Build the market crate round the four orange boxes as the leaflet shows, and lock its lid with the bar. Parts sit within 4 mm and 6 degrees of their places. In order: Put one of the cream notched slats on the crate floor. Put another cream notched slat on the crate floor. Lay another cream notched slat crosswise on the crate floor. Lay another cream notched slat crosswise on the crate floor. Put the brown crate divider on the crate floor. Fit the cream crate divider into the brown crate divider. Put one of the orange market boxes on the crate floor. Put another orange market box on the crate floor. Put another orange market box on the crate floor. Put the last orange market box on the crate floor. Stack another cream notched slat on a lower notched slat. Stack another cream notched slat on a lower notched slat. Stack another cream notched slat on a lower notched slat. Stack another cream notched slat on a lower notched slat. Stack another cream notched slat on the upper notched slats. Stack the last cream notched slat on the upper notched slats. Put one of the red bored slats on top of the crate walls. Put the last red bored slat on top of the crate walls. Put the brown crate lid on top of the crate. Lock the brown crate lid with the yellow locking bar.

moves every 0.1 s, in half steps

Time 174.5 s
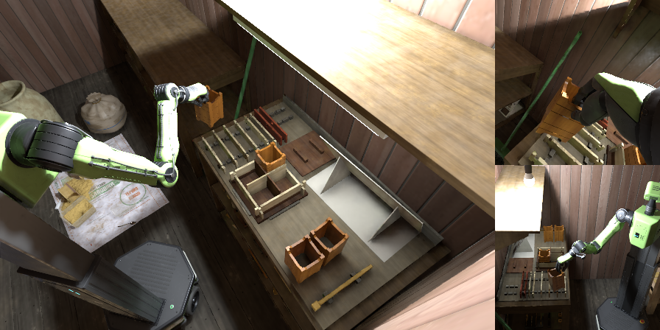C552 R439692489509597524568476570002t515538623i525555625m508557626r490537559e413691397

hold
hold
hold
R500498500502500499500
hold
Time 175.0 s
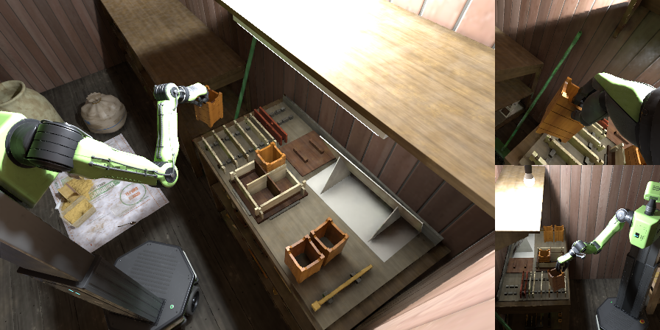C552 R439692489509596525568476570002t515538623i525555625m508557626r490537559e413691397

hold
hold
R508486477499502496500
R519474454499504488500
R527464436498508487500
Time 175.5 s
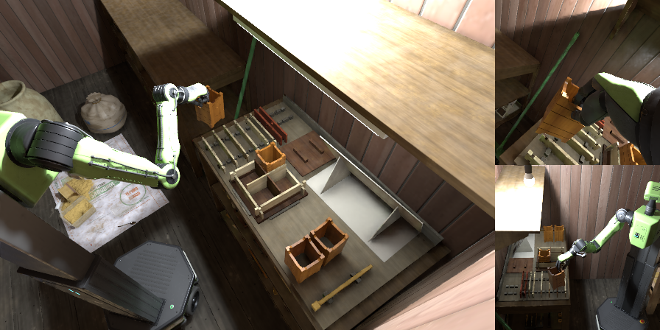C552 R441689485513596525568473569002t515538623i525555625m508557626r490537559e416691394

R529462432499512488500
R525464440500512490500
R519472454500510493500
R510484473499506496500
hold
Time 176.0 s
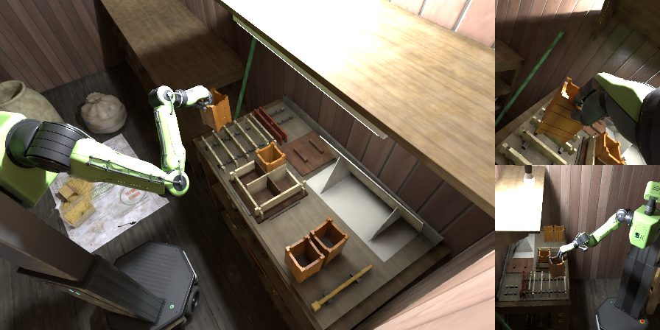C552 R447682471522595523571468563002t515538623i525555625m508557626r490537559e426687384

hold
R500498500
B500500499
B497500490
B492500474
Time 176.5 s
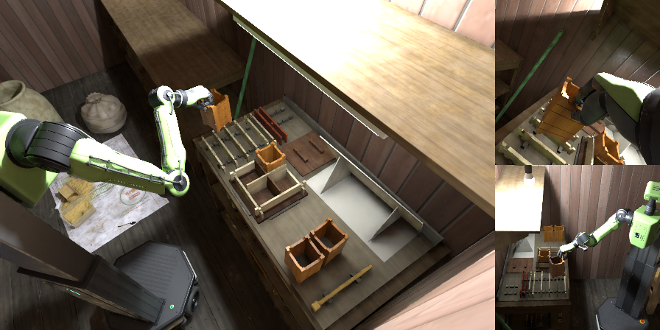C552 R448682470523595522572469562002t515538623i525555625m508557626r490537559e426687384

B487501455
R500496490 B484501441
B482501433
B481501433
R498498501500500500500 B482501439
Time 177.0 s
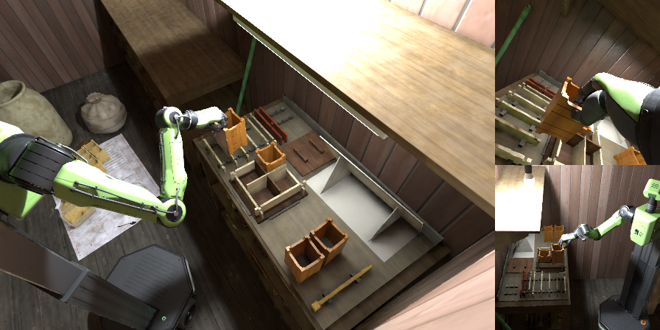C552 R465682436526595517582468547002t515538623i525555625m508557626r490537559e426687356

B486501451
B491500467
hold
R500500507
hold
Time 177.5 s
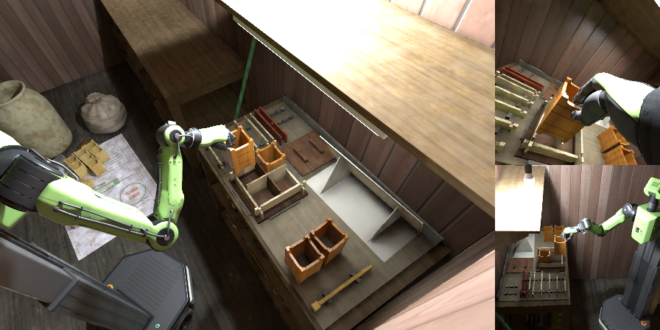C552 R470682418528595514587469538002t515538623i525555625m508557626r490537559e424687343

R500498503
hold
hold
hold
hold
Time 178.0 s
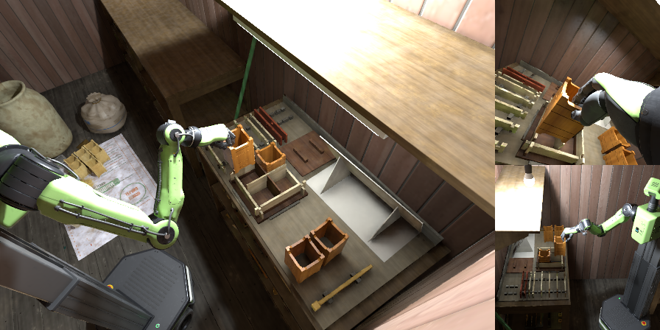C552 R470682419528595514587469539002t515538623i525555625m508557626r490537559e424687343

R498500501
R499510498e500512500
R499526498e500528500
R500542500e500542500
R501548502e499546498
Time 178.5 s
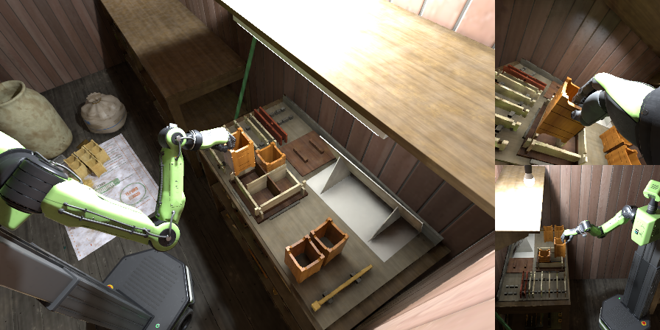C552 R470687419528595514587469539002t515538623i525555625m508557626r490537559e424692343

R498546501e500546500
R497532500e502538503
R497514500
hold
hold
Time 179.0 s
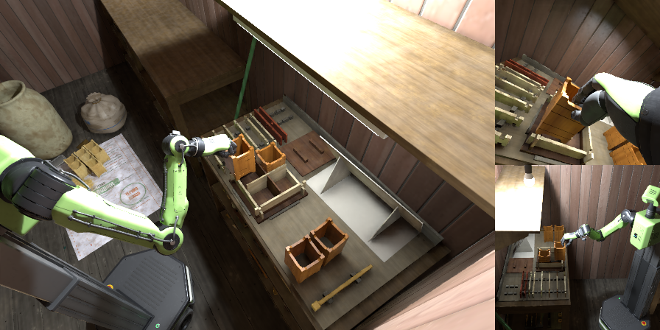C552 R470694419528595514587469539002t515538623i525555625m508557626r490537559e424699343

hold
hold
hold
hold
hold
R503498500
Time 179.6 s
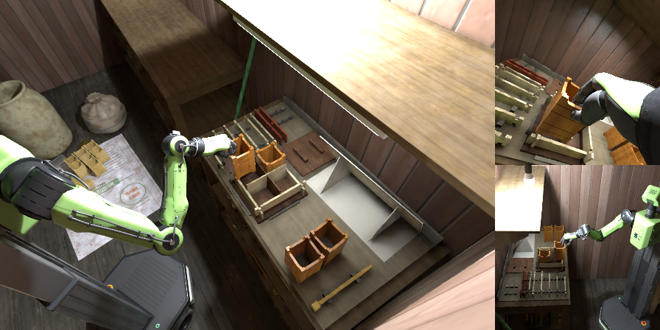C552 R470694419528595514587469539002t515538623i525555625m508557626r490537559e424699343

R507498500
R507498500500500497500
R507498500
R512502499500502497500
R518504497
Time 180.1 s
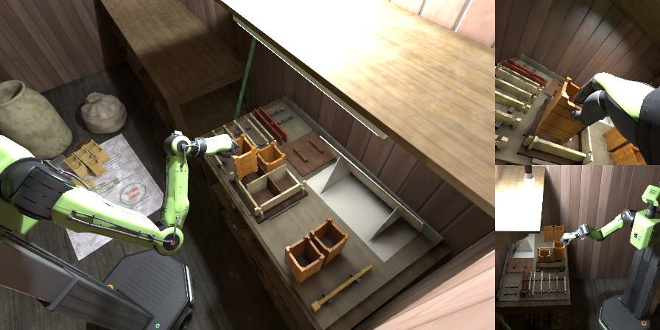C552 R472694419529595514587468538002t515538623i525555625m508557626r490537559e424699343

R521508495500502497500
R521510495499502496500
R514516495499500498500
R506520495
R505516496
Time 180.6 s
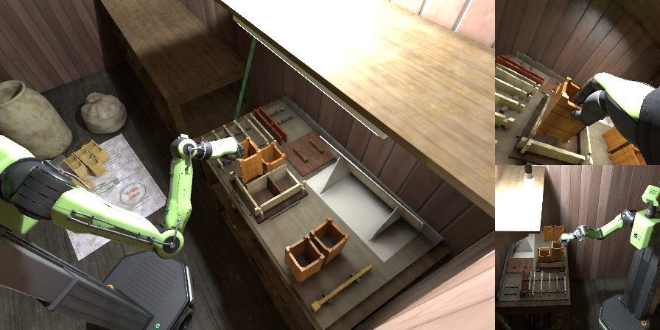C552 R477698418530594513587467538002t515538623i525555625m508557626r490537559e425698340

R508510497
R509508499
R508508497
R506506498
R503508498
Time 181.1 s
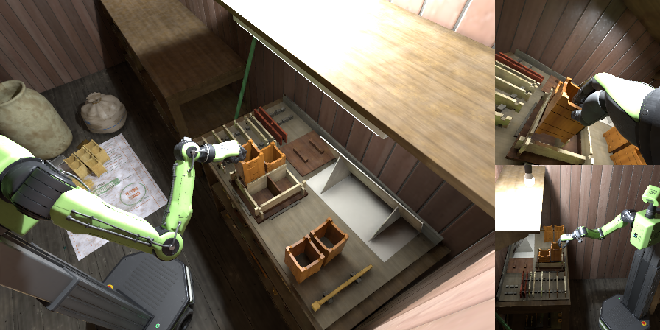C552 R479701418530594513587467538002t515538623i525555625m508557626r490537559e425698338

R503512498
R502518496
R500522497503498500500
R500526497
R502526499
